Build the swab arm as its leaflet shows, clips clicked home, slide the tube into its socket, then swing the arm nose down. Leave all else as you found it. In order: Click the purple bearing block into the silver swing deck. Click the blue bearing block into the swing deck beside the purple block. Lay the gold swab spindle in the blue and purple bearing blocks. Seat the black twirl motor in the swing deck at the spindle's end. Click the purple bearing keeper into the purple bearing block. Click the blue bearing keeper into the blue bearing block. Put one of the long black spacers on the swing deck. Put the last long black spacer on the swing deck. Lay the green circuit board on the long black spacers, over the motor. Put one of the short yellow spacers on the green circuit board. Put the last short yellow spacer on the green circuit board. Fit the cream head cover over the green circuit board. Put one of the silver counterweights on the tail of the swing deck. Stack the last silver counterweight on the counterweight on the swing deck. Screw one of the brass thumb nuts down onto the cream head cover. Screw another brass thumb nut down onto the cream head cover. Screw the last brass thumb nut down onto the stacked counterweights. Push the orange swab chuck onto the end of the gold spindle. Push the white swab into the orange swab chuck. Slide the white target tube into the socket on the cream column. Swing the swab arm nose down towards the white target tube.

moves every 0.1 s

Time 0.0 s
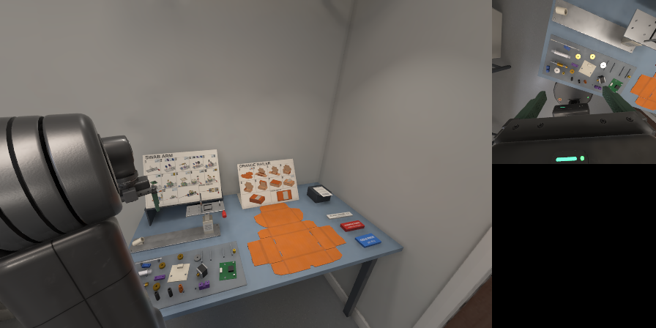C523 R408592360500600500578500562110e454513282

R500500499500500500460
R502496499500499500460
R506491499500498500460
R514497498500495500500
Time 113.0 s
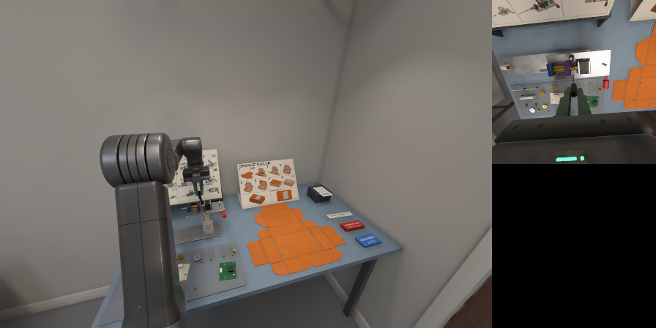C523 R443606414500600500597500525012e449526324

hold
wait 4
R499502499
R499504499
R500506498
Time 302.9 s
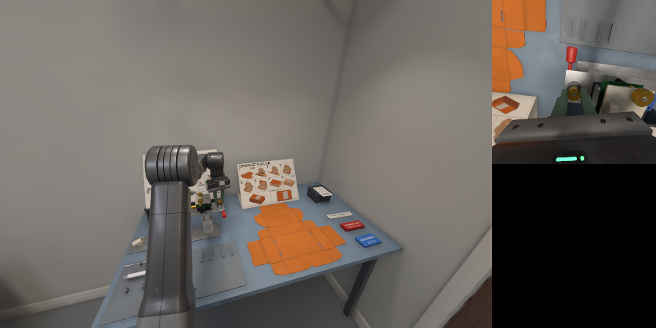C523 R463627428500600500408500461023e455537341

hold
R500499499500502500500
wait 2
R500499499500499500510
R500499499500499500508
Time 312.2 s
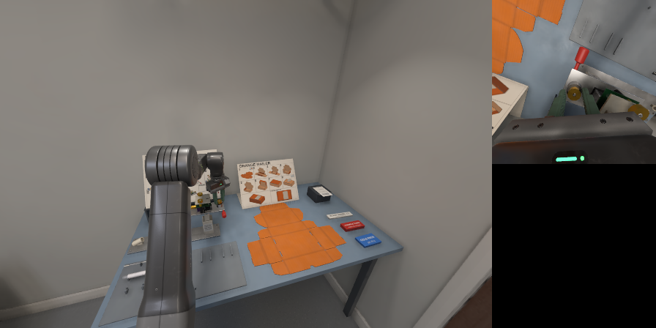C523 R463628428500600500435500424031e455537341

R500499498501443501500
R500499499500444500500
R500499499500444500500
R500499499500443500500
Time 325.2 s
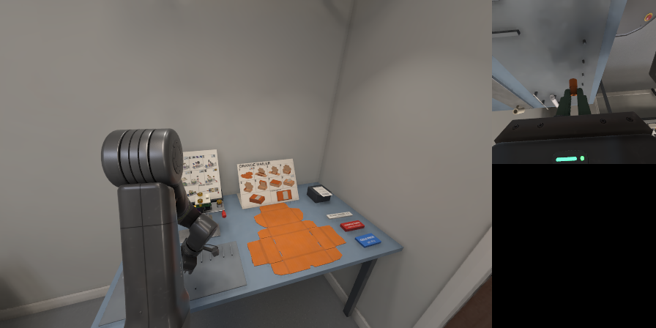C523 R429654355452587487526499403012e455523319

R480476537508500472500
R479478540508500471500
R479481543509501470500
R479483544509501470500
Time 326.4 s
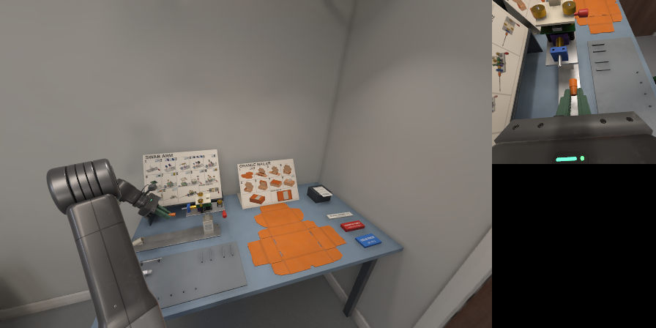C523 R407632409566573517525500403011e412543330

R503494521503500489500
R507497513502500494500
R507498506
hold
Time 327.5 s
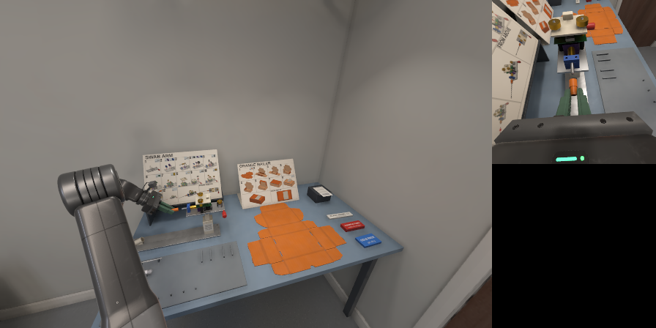C523 R409631414572567519525501403011e409548335

R505499501
R505499501
R506499501499500500500
R506499500
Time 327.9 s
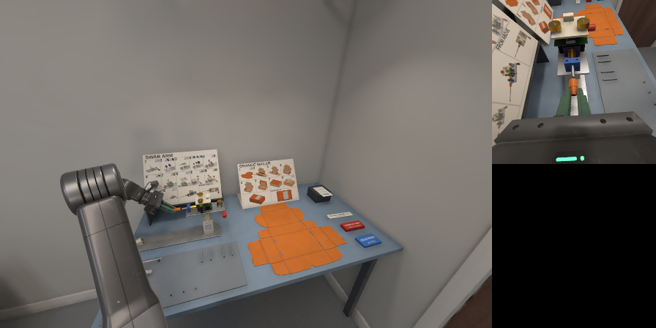C523 R411631415572567518525500403011e410548335

R506499500
R506499501
R506499501
R506499501
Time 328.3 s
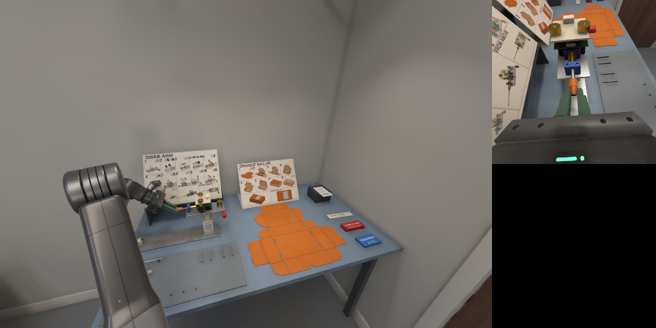C523 R414631415572567518525500403011e411548335

R506499500
R506499500
R505499501
R506500501
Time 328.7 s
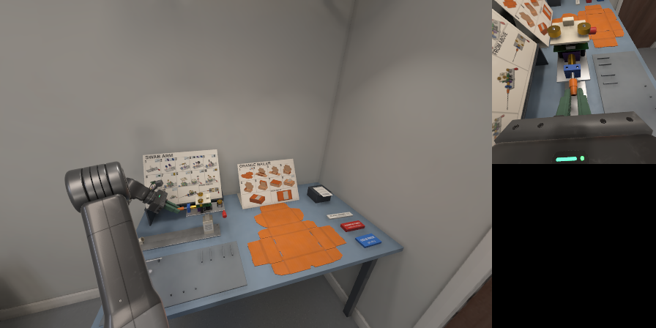C523 R415631416572567518525500403011e413547336

R507500501
R501499499500500500500
hold
hold
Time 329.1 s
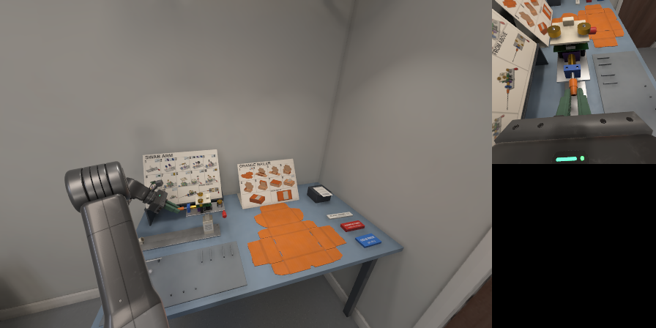C523 R415631416571568518525499403011e413547335

hold
hold
hold
R502500500501500500511
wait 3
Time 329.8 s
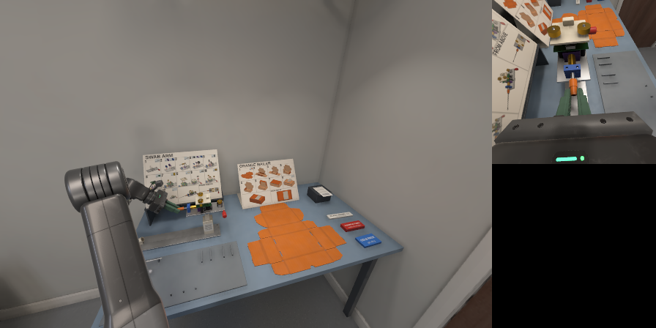C523 R415631416571567518525500403020e413547336

hold
hold
R500499499
R496496498
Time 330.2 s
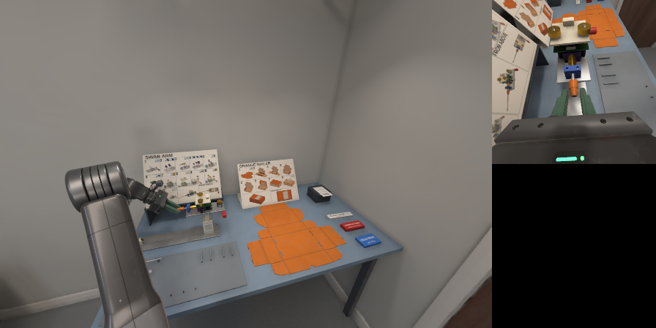C523 R415631416572567518525500403022e413547336

R491491497
R486489495499493501500
R482491492498483504500
R483496490497475506500
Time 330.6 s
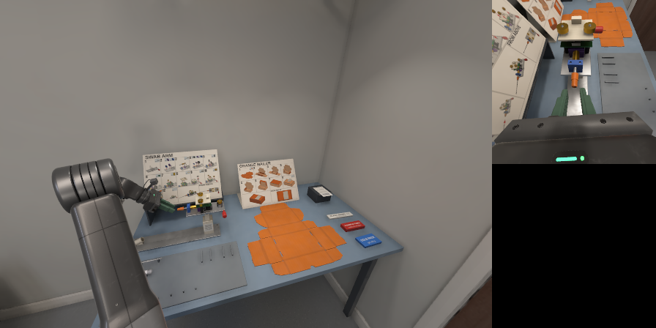C523 R409627414565570528540499408022e413543331

R485501489497470507500
R487506489495468507500
R488509488494468507500
R489510487493468507500
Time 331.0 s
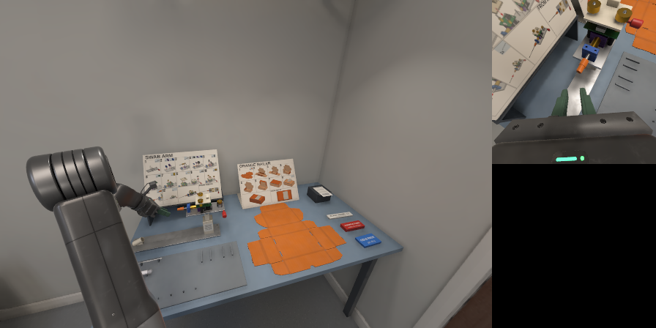C523 R403631409540578547577499436022e419533320

R490510486493468506500
R491511486493468505500
R491512486492468503500
R492511485491468502500
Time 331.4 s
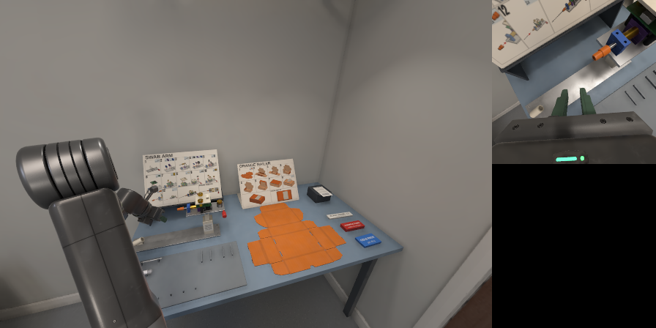C523 R399636404512586550598499479022e426527314

R492512484491468502500
R493512484491468501500
R494512484491467499500
R495512484492467498500
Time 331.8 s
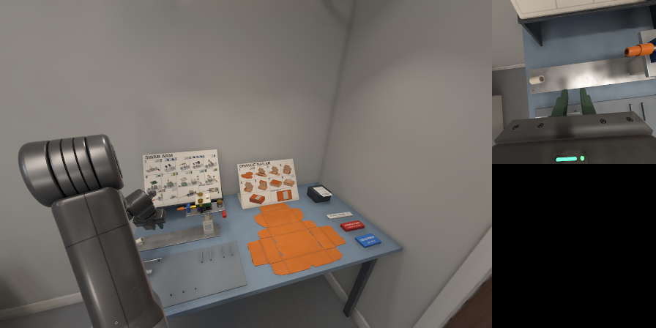C523 R396641397490592539596500527022e430525313

R495512483492467497500
R496513483492468496500
R497513484492468495500
R497513484493467494500
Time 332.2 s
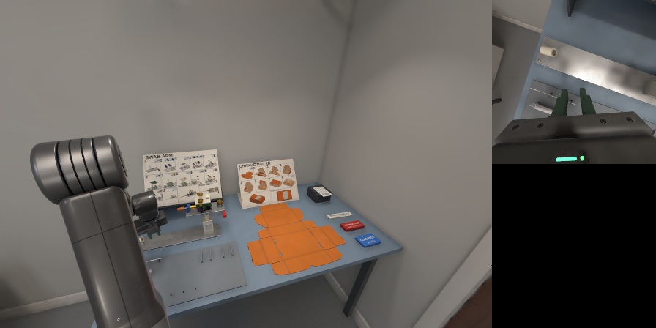C523 R394647390481596521574500568022e430526316

R498513484494467493500
R499513484495467493500
R500513485496467493500
R500514486497468492500
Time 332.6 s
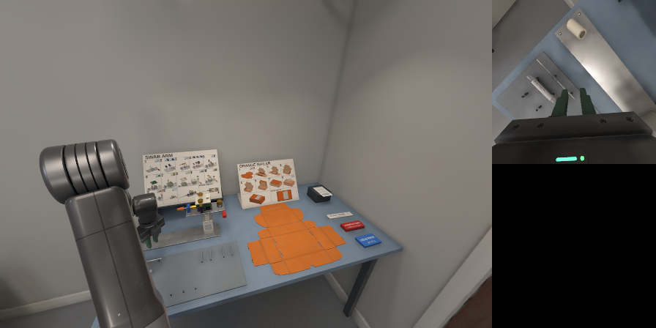C523 R393653384485599506534500594022e428529319

R501514486497468491500
R501514487498468491500
R501515489500468492500
R501515491501474493500
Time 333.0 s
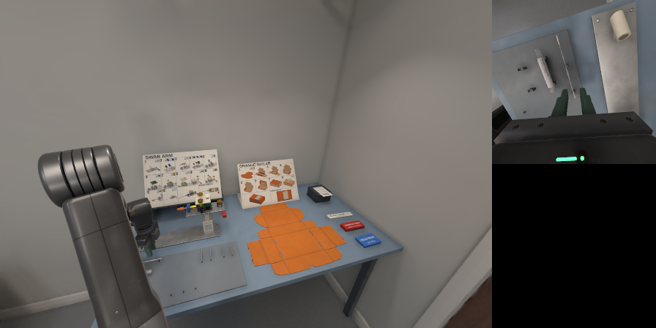C523 R394659379497600500487500599022e422532322

R501513494501482495500
R501508496500490498500
hold
hold
hold
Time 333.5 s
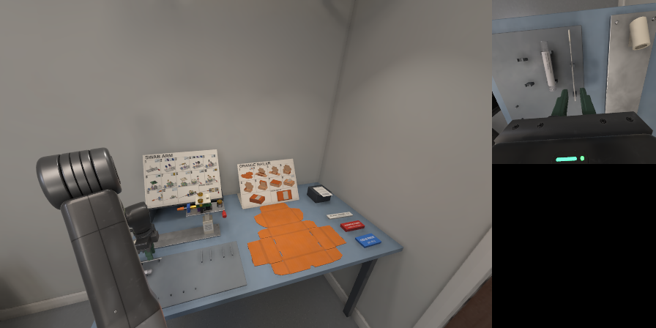C523 R394662378500600499475500597022e419534323

hold
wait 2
R500506499501500500494
R499512499
R499515499
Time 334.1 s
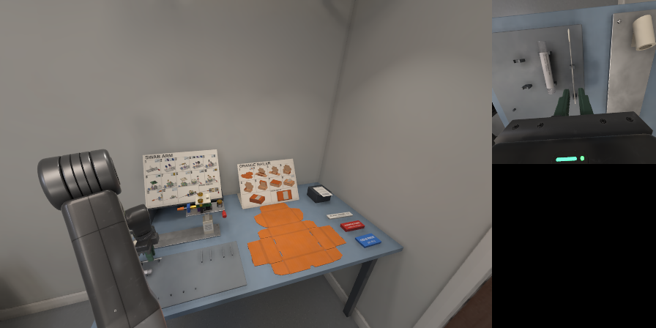C523 R393666378500600500475500597016e418535324

R500513500
R500510500
R501507499
hold
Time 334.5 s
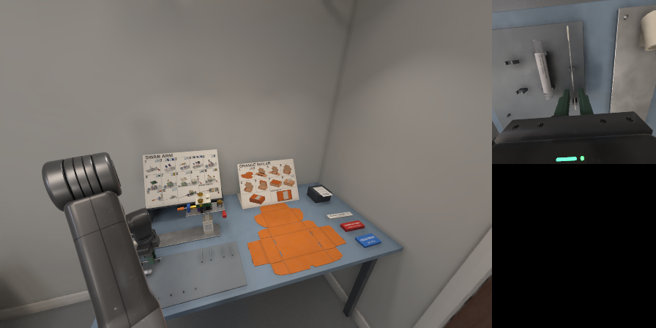C523 R393670378500600500475500597016e416538326

hold
R500499500
hold
R500499500500500500484
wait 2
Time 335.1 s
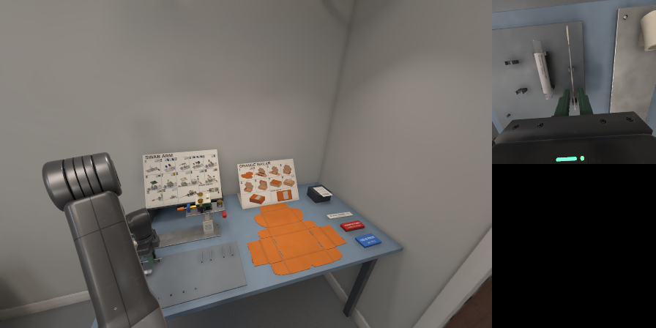C523 R393670378500600500475500597006e416538326

hold
hold
hold
R501492499
R501483500
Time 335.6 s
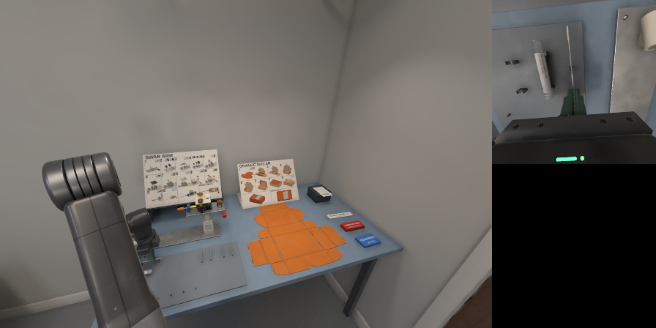C523 R393669378500600500475500597001e417537326

R501473505
R501467512
R501462521
R502459530
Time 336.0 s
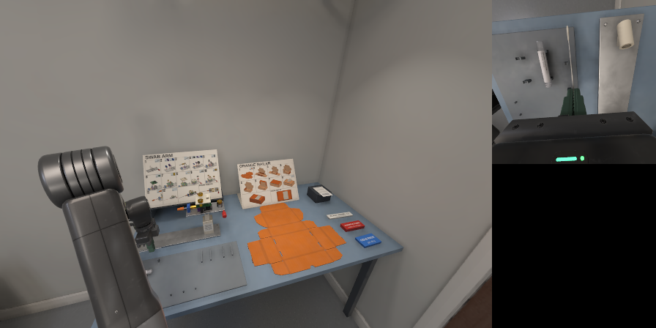C523 R393656383500600500475500597001e422533323

R504460536
R505462538
R507464538
R509467538
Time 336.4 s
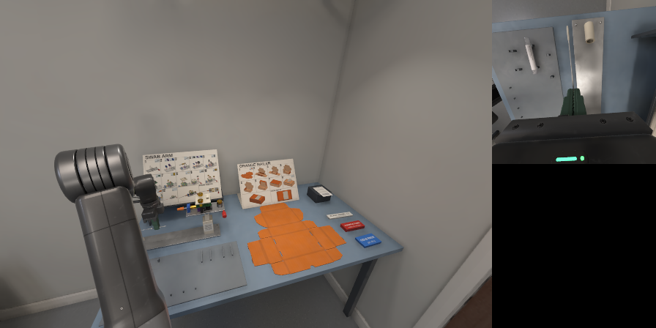C523 R395639399500600500475500597001e426533326

R510474533
R511480527
R512487518
R511493510
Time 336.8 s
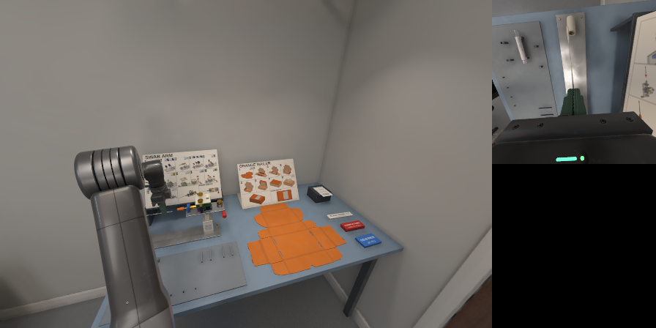C523 R400630411500600500475500597001e428535331

R507497504
hold
hold
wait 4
R501499499
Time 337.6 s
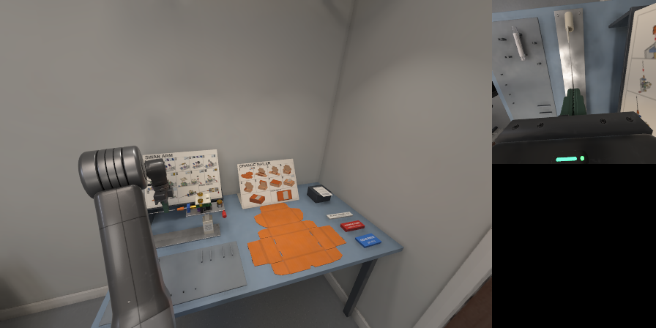C523 R402630413500600500475500597001e429535331

R504499499
R506499500
R506499500
R505499500
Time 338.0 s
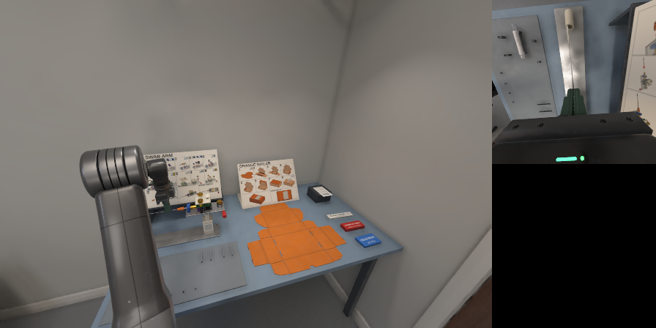C523 R403630413500600500475500597001e430535331

R505499500
R506500501
R506500501
R506499500
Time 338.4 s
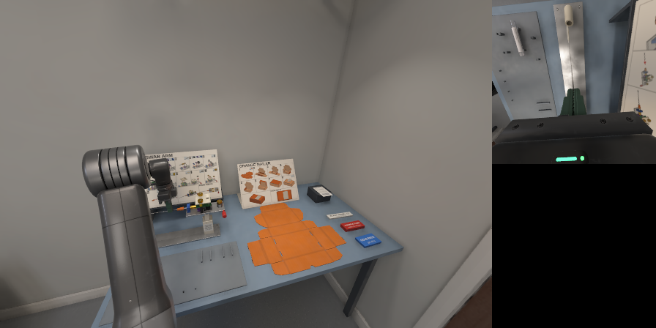C523 R406630414500600500475500597001e431535332

R505499500
R505499500
R505500500
R506499500
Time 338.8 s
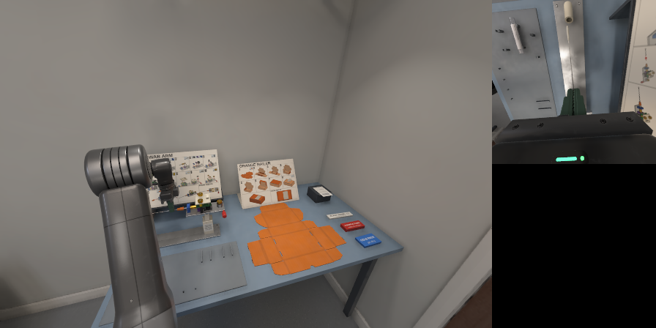C523 R408630414500600500475500597001e431535332

R507499501
R509499501
R510499502
R501499499500500500500 B500500500
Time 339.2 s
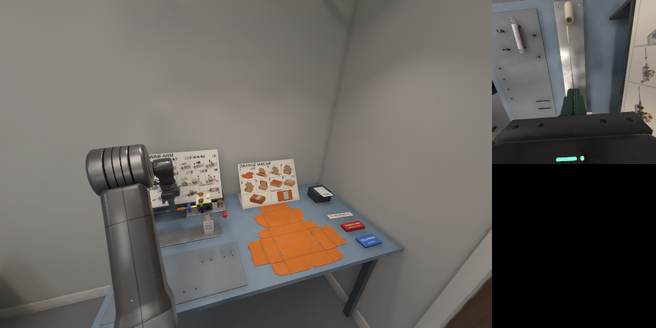C523 R409630414499600500475500597001e433535332

hold
R501500500
hold
hold
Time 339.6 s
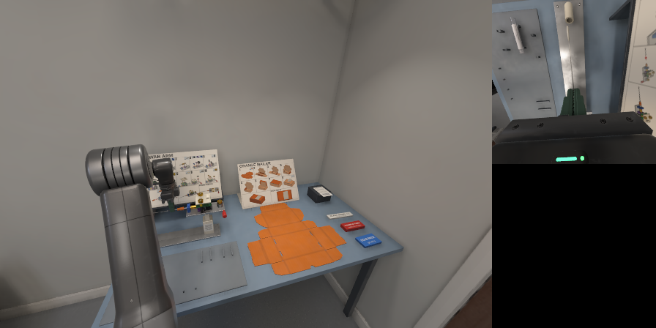C523 R408630414499600500475500597001e432535332

hold
R501499499
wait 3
R500499499500500500529
hold
hold
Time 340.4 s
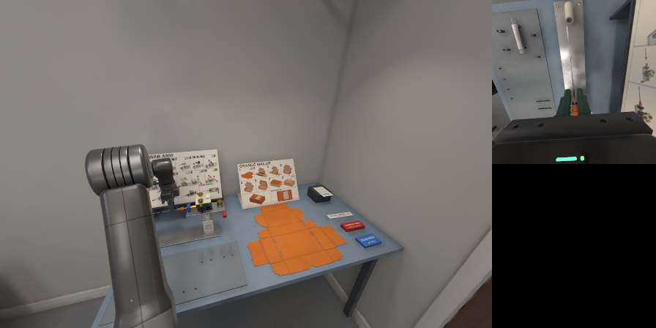C523 R408630414499600500475500597022e432535332

hold
hold
R501495499
R501488499501501499500
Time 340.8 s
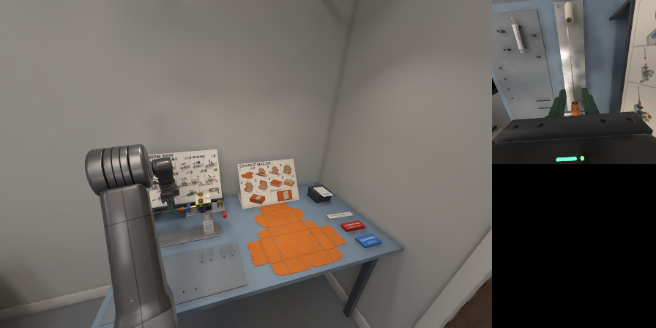C523 R408628414499600500475500597030e432535332

R498484492
R493486481
R489496470
R486509462
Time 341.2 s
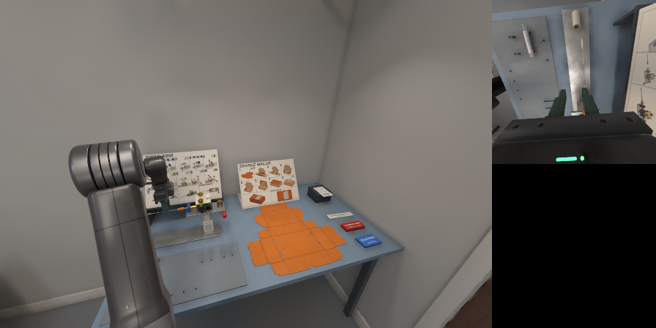C523 R405625405500600501476499597030e432530325

R485519458
R485524457
R485528459
R485529460
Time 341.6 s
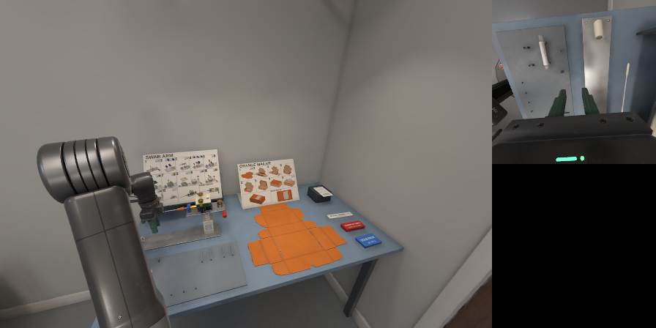C523 R398636388500600501476499597030e430527317

R486531461
R487532462
R487532464
R488532467
